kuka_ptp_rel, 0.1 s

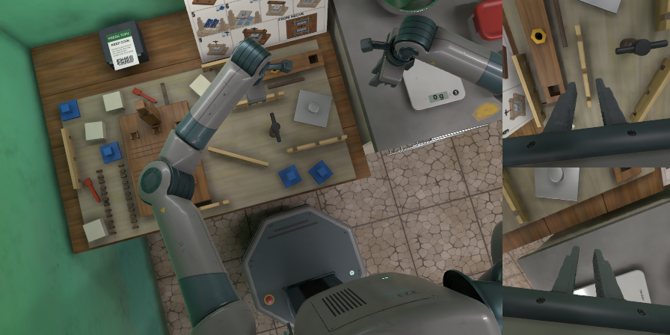R joints 62 47 -65 103 -108 98 -6, 593 -288 166, 0 -1 -100, 85 -53 0, 24. L joints 63 15 -65 80 60 -101 -37, 661 56 137, 0 0 -100, -100 6 0, 34. Torso joints 877. Base. Camera 358 154 1199, 9 -3 -100, -30 -95 0

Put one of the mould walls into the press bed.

R: PTP_REL {A1 0.03, A2 -0.06, A3 -0.01, A4 0.08, A5 -0.02, A6 0.08, A7 0.13}
L: PTP_REL {A1 -0.03, A2 0.11, A3 0.04, A4 0.13, A5 0.03, A6 0.01, A7 0.00}
